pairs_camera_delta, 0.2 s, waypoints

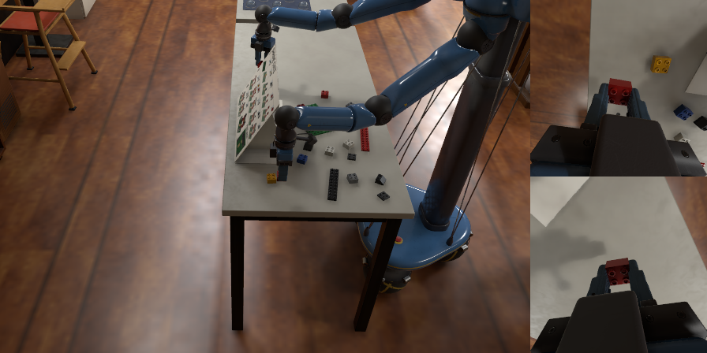R -12 -493 2163, -3 74 67, -89 -33 32, 30. L 57 -10 1634, -3 74 67, 0 -67 74, 30. Base. Camera 1203, 4 -74 -67

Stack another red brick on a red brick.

R: position x=+1 y=-24 z=-22 grip=-30 | L: position x=+1 y=-25 z=-22 grip=-10 | base forward=+0 left=+0 turn_left=+0.0
